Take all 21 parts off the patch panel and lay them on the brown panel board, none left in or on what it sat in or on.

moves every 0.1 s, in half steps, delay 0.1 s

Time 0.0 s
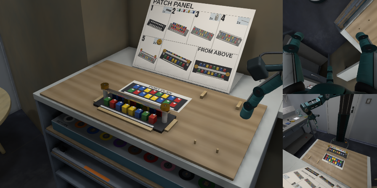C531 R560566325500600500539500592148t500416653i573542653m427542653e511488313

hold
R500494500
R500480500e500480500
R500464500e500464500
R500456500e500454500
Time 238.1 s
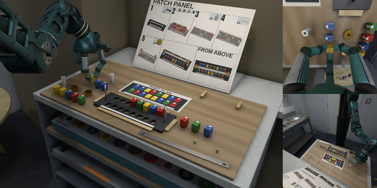C531 R455606456500600499410500456016t500483652i516509651m489506650e437554383

R502518500i487489491m508494495
Ri487489492m508494495
Ri487488492m508494495
Ri487488492m508494496
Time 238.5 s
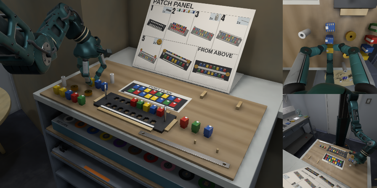C531 R455608456500600500410500456015t500483652i516509651m489506650e437555383

Ri487488492m508494496
Rt500507497i493494496m504497498
Rt500499500i499500500m501500500
Ri501500500m499500500
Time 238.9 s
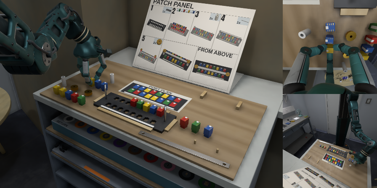C531 R455608456500600500410500456016t500482652i516509651m489506650e437555383

Rt500499500i501501500m499501500
Rt500498500i501501500m498501500
Rt500497500i502501500m497502500
Rt500494500i505503500m493504501
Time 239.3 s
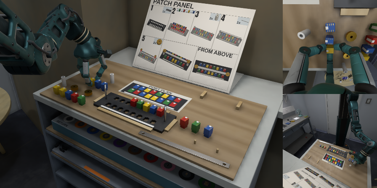C531 R455609456500600500410500456021t500480652i518510652m487507650e437555383

Rm493504501
Rt500497500i502501501m494504502
hold
R500492500
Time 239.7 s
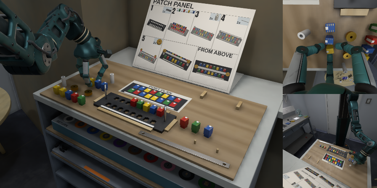C531 R455609456500600500410500456033t500475652i522513652m480512652e437555383

R500480500m499501500
R504460497
R510440490
R529438473
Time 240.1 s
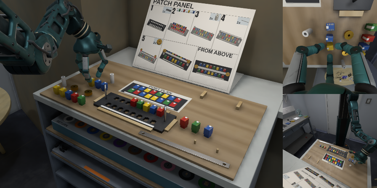C531 R455603456500600500410500456033t500475652i522512653m479512652e438555383

R553454452
R569474439
R576490433
R576498431
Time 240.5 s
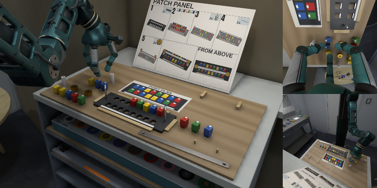C531 R467594445500600500410500456034t500475652i522512653m479512652e442560378

R576500431
R576502433
R576506433
R569518439
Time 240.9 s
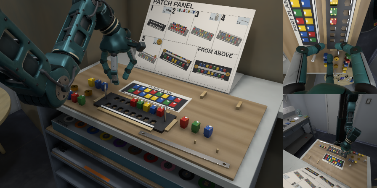C531 R483594430500600500410500455034t500475652i522512653m479512652e450566368

R557536449
R540548465
R519552484
R505544495
